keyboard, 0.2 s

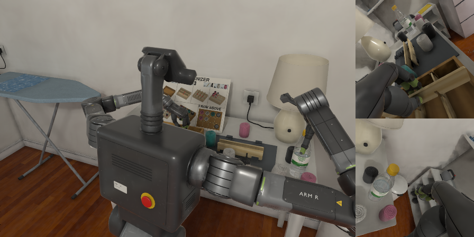R 452 505 692, 0 100 0, 88 0 47, 96, tips 15 -12 123, 21 106 124, 4 106 125, -13 107 122, -28 104 102. L -2 635 1043, 12 99 -6, -94 14 32, 0, tips 15 -38 124, 27 -51 125, 6 -53 126, -10 -43 55, -22 -42 51. Camera 738, -2 48 88, 100 4 0

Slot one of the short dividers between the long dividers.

L> d1 f1 s1 e1 index 0 -1 1
